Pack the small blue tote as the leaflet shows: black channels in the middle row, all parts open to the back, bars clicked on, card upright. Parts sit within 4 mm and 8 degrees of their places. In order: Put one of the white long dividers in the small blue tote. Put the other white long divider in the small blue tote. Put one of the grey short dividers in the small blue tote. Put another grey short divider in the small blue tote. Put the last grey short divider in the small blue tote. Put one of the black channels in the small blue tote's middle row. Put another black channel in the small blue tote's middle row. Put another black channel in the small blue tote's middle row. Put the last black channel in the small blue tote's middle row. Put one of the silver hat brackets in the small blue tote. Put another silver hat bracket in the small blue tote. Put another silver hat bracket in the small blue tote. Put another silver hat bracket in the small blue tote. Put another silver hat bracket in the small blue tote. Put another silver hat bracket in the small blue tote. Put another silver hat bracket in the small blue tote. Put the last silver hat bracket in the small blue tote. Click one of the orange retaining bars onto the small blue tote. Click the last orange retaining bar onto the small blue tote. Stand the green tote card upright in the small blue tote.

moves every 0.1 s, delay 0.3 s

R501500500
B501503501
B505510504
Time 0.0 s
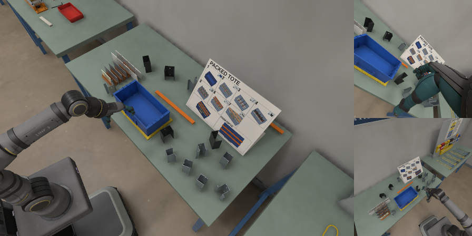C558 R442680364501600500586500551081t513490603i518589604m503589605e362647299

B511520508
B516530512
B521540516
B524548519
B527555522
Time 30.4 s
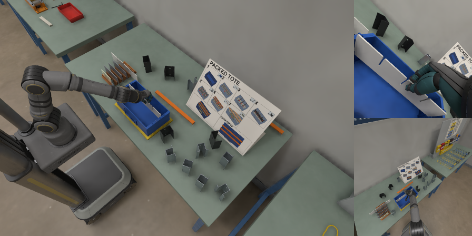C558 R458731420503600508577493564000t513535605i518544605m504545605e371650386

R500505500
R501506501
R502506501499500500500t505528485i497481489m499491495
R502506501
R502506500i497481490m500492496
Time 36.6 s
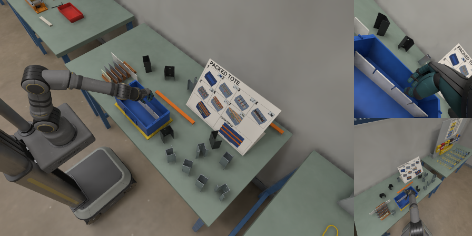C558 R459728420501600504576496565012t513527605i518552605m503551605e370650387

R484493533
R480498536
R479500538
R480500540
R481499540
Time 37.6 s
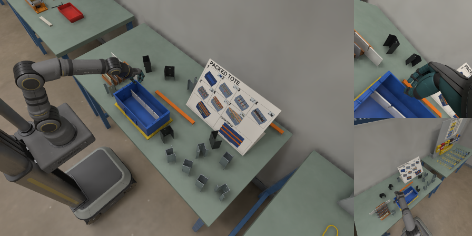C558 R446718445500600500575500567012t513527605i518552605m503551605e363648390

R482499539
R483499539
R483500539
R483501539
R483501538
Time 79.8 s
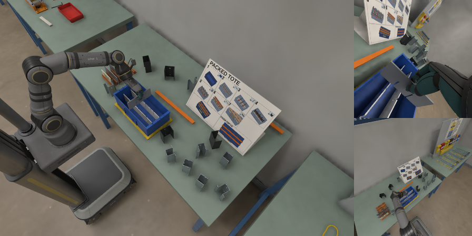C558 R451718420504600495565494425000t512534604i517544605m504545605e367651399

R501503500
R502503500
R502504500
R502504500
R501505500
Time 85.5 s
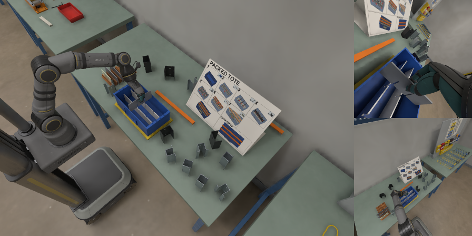C558 R452724420494600494561499421000t512534605i517544605m504545605e371654403

R500505499
R500504500
R500504500
R500504500
hold
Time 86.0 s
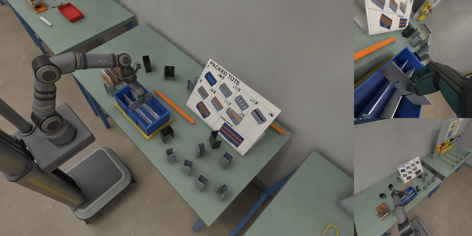C558 R452726420494600494561499421000t512534605i517544605m504545605e372654403

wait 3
R500501500
hold
R500502500
R500503500
R501504500
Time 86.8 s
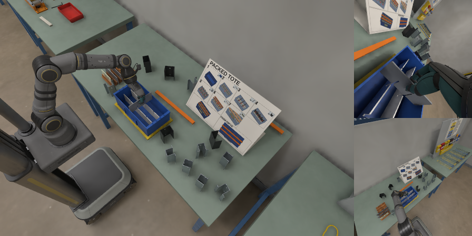C558 R452727420494600494561499421000t512534605i517544605m504545605e372654404

R501505500
R501505500
R500505500500499500500
R500505500
R500506500
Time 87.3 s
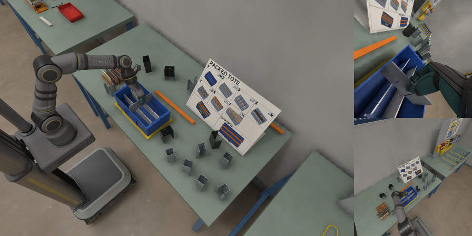C558 R452728420494600494561499421000t512534605i517544605m504545605e373654404

R500506500
R500506500
R501506500500499500500
R501506499
R501506499
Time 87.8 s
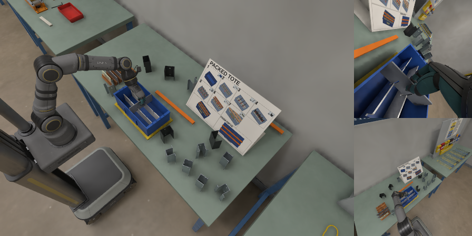C558 R452731420494600494562499422000t512534605i517544605m504545605e373655405

R501505500
R501504500
R500503501
R500502500
R500502500
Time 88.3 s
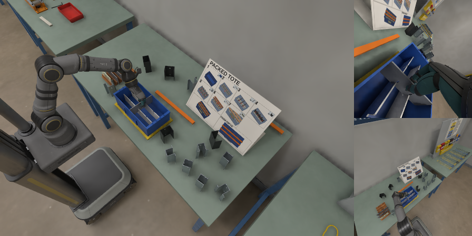C558 R452734420494600494563499422000t512534605i517544605m504545605e374655405

hold
hold
hold
R501500500
hold
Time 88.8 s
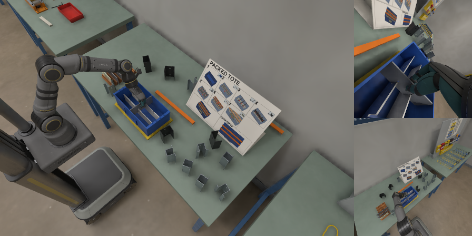C558 R452735420494600494563499422000t512534605i517544605m504545605e374656406

R501501499
R501503499
R501504499
R501505500
R501505500
R500505500500499500500
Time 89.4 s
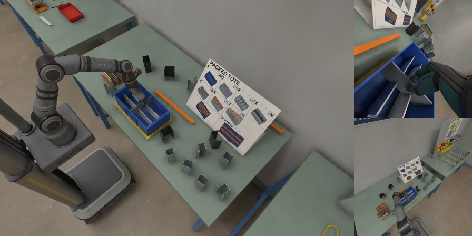C558 R452735420494600494563499422000t512534605i517544605m504545605e374656406

R500505500
R500505500
R500505500
R500505499
R500505499
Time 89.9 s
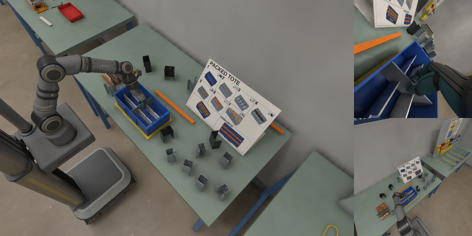C558 R452738420494600494563499423000t512534605i517544605m504545605e375656406

R500505499
R500505500
R500505500
R500505500
R500505499
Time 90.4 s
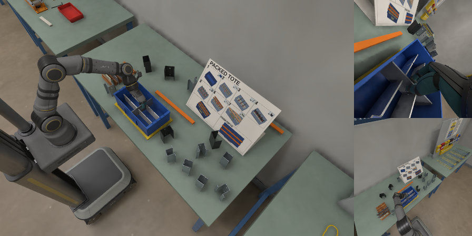C558 R452740420494600494563499423000t512534605i517544605m504545605e375657407

R500505499
R501505499
R501505500
hold
R500502500i500492497m500495497
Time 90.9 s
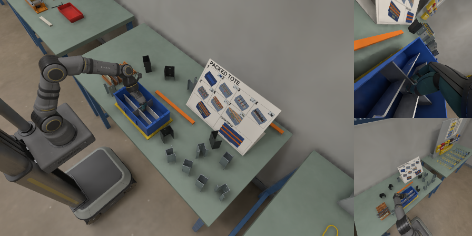C558 R452742420494600494564499423000t512534605i517544605m504545605e376657407

hold
hold
R501500500
hold
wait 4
Rt501509497i499496498m500497499
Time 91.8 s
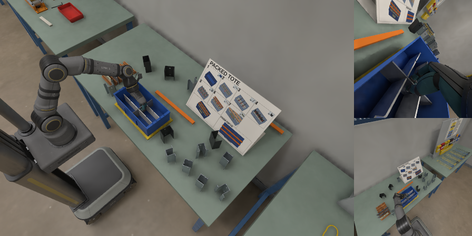C558 R452743420494600494564499423000t512533605i518544605m503545605e376657408

Rt500501500i500499500m500499500
Rt500499500i500501500m500501500
Rt500499500i500502500m500502500
Rt500498500i500502500m500503500
Rt500498500i500503500m500503500
Rt501495499i500505500m500504500
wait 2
Rt500499500
hold
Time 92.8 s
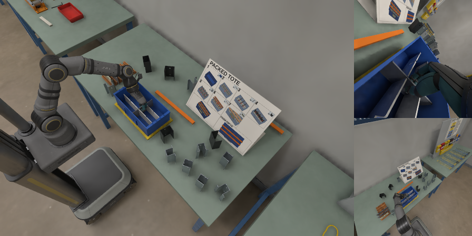C558 R452743420494600494564499423006t512530605i518548605m503549605e376658408

hold
R500498500
R500497500
R500494500
R501491500
R501488500500500499500
R501487499
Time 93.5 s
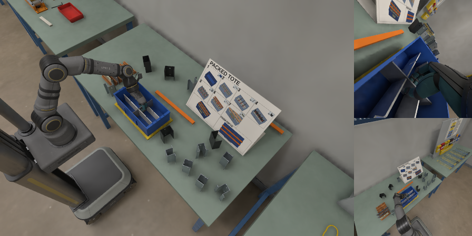C558 R452743420494600494564499423011t512527604i518551605m503551605e376657408

R501486500
R500487500
R500491500
hold
R501499500
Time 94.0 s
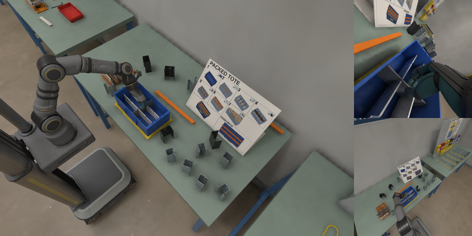C558 R452738420495600494564499423011t512527604i518551605m503551605e374656406

hold
hold
R500497500
R500494500
R501488500
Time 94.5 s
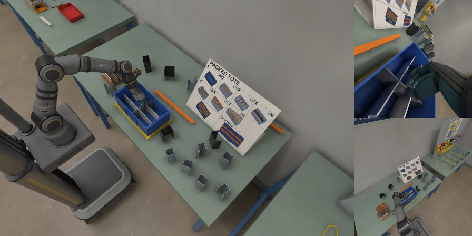C558 R452736420495600494564499423011t512527604i518551605m503551605e374656406

R501484499
R500478500501500501500
R498474502501499501500
R494474506501496501500
R491478511500492500500
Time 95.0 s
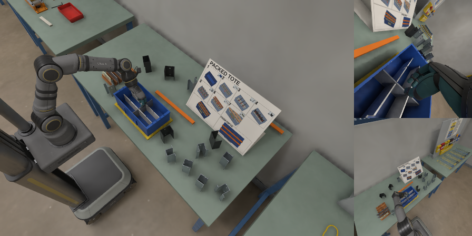C558 R452732420495600494564499423011t512527604i518551605m503551605e373655405

R488485518500488500500
R486491523500485500500
R483496526501483500500
R482498527501483500500
R482500527501483500500
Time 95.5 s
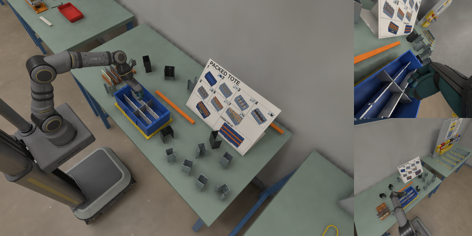C558 R449722424495600494571500430011t512527604i518551605m503551605e369652401

R483501526501483501500
R483500526501482501500
R483499525501482500500
R483497526501482500500
R484497526501483500500
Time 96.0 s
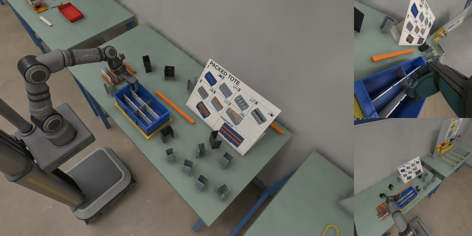C558 R441722436496600495587501451011t512527604i518551605m503551605e364650399

R484497525502483500500
R483498525502483500500
R482500524501483500500
R483500526501482500500
R483500526501482501500
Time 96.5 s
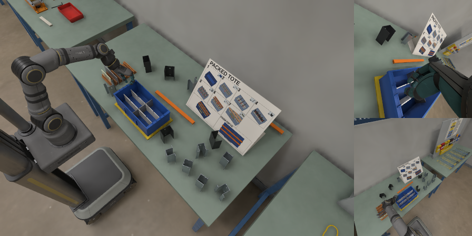C558 R434721447498600495596501473011t512527604i518551605m503551605e360649397

R483499526501482501500
R482499526501483500500
R483500526502483500500
R483500526502482500500
R484500526501482500500
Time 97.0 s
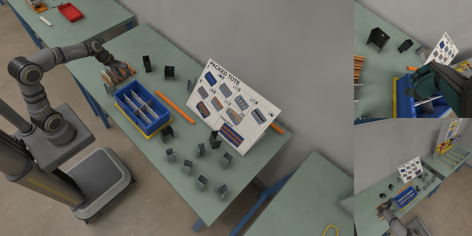C558 R425721459499600496600501503011t512527604i518551605m503551605e358648396

R484499525501482500500
R483499526501483500500
R483499526501483500500
R482499527501483500500
R482499526502482501500
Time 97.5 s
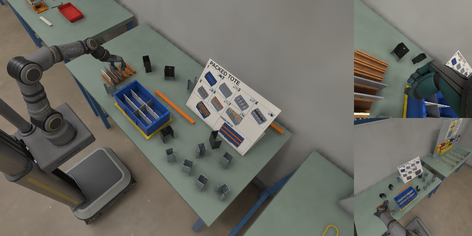C558 R418721471500600497596501530011t512527604i518551605m503551605e357648396

R482499525502482501500
R483501524502483500500
R485505523501485500500
R489512519501488500500
R493518514501491500500
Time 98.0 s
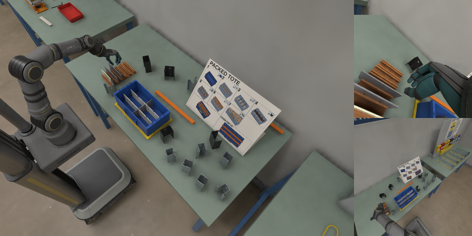C558 R410720482500600499584500554011t512527604i518551605m503551605e358649398

R497524508501494500500
R499527502
R500526499
R501521499
R500514500
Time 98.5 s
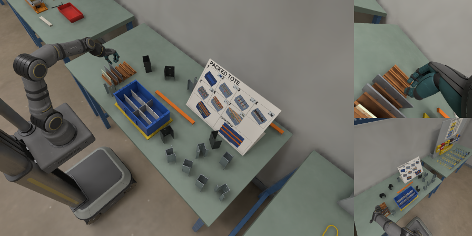C558 R406726489501600500575499566011t512527604i518551605m503551605e359650403

R500509500
hold
hold
hold
R501501500
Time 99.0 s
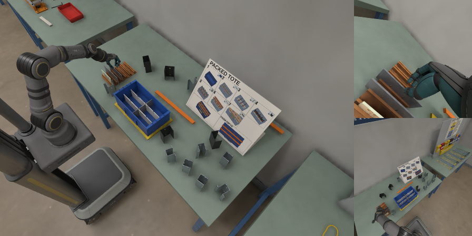C558 R405735489500600501575499567011t512527604i518551605m503551605e360651406

R501503500
R501507500
R500509501
R500512500499500500500
R500513500
R500513499
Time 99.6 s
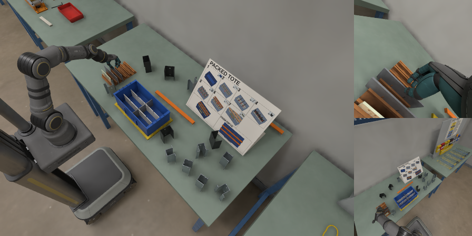C558 R405737489500600501575499567011t512527604i518551605m503551605e361652406

R500511499
R500508500
R500504500
hold
hold
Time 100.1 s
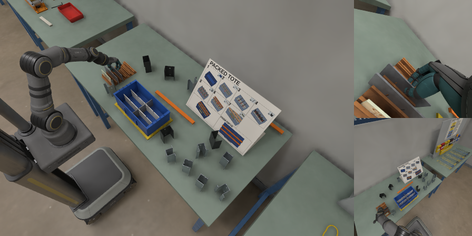C558 R405742489501600500575500567011t512527604i518551605m503551605e361653409

R501500499
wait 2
Rt500505500i500496500m500496500
hold
Rt500505500i500496500
Rt500504500i499495500m500496500
Rt500504500i500495500m500496500
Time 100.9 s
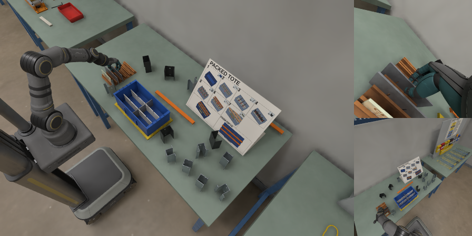C558 R405743489501600500575500567008t512529604i518549605m503549605e361653410

Ri500495500m500496500
Rt500503499i500498499m501500500
Rt501510496i499495497m501499499
Rt502516494i499491496m501497498
Rt502517493i499490495m500495497
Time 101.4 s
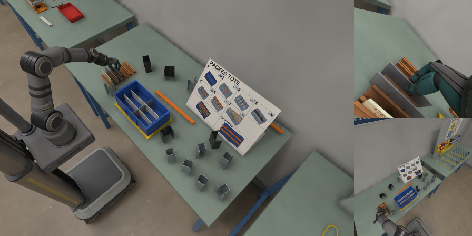C558 R405743489501600500575500567000t512532605i518545606m503545605e361653410

Ri499489495
Rt502515494
R500499500
R500497499
R500495499
R501492499
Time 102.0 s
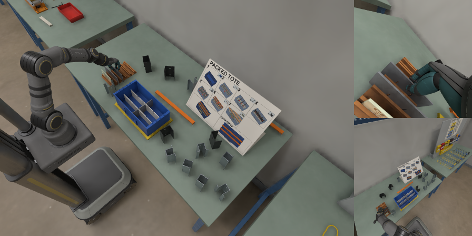C558 R405743489501600500575500567000t513534604i519544605m503545605e361653410

R501489500
R500486501
R500485500
R500486499
R501486499
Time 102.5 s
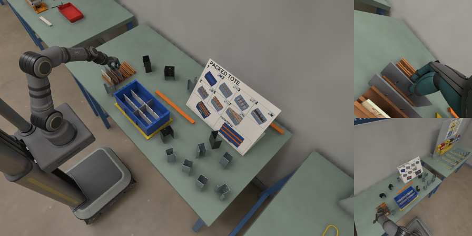C558 R405740489501600500575500566000t513534604i519544605m503545605e361653408

R500486500
R500489501
R500493500
hold
hold
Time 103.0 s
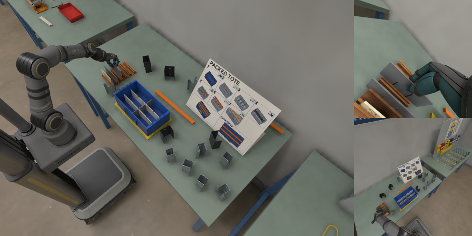C558 R405734490501600500575500567000t513534604i519544605m503545605e360651406

hold
R502497500
R502494499
R502490499500501500500
R501486499500502500500
R501480499500504500500
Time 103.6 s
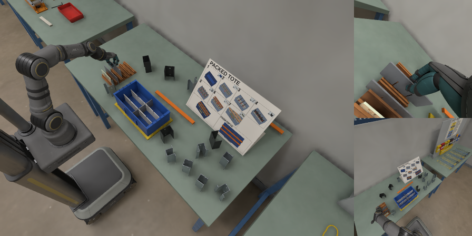C558 R405732490501600500575500567000t513534604i519544605m503545605e360651405

R501475500500504500500
R501471499500505500500
R502469497500506501500
R504467494500507500500
R507468491500509500500
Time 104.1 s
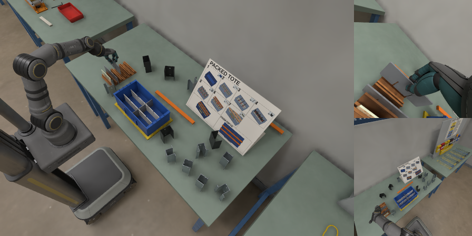C558 R405726489501600500577500564000t513534604i519544605m503545605e359650403

R511474486500510500500
R516481480500512500500
R521489473500513499500
R525495468500514499500
R526499465499514499500
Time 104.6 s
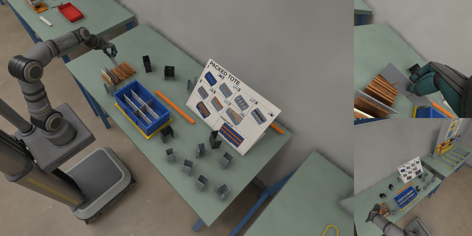C558 R407712486500600500585500553000t513534604i519544605m503545605e357649399

R526501464499515499500
R526500464499515499500
R525497465500515499500
R527497465500515499500
R527499464500515499500
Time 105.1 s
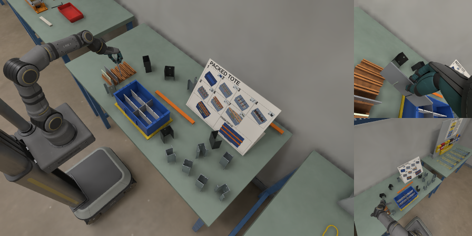C558 R418710471502600499594499534000t513534604i519544605m503545605e356648394

R528502463500515499500
R527501463500515499500
R526501464500515499500
R526500465499515499500
R527500465499515499500
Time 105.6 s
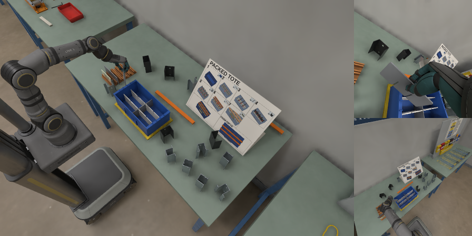C558 R428709457503600499599497514000t513534604i519544605m503545605e355647390

R528499466500515499500
R529499465500515499500
R528499464500515499500
R528500463500515499500
R527500463500515499500
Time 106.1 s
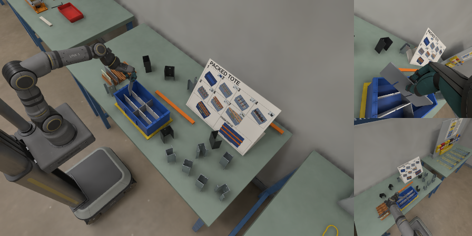C558 R441710440504600498599496488000t513534604i519544605m503545605e356647389

R526500463500515499500
R526500463499515499500
R526500463499515499500
R526501464499514499500
R523503467500513499500t503516494m501494498
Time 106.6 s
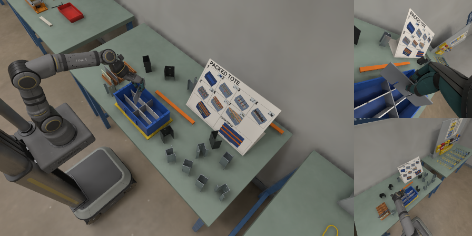C558 R453710424505600498594495466000t513534604i519544605m503545605e359648390

R520506472500511499500
R513511481500508499500
R507514490
R502516496500502500500
R500514499
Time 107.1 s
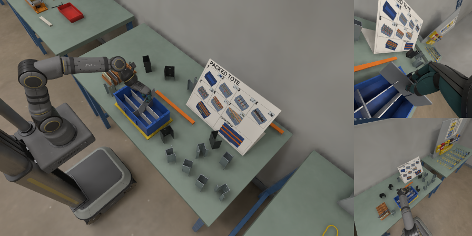C558 R463711409505600496585494448000t513534604i519544605m504545605e365649393

R500511500
R500507500
hold
hold
hold
